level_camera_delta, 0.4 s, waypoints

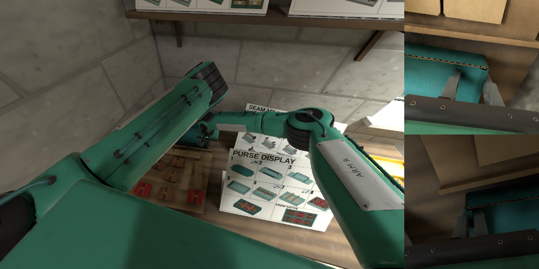R 33 637 489, 3 99 13, -97 0 23, 9. L -195 631 547, 2 99 10, -97 0 23, 38. Base. Head 17 49. Camera 1526, 0 75 66, 100 0 0

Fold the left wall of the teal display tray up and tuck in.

R498502500500500500521 L499505500499500499488 B500500500 E501500
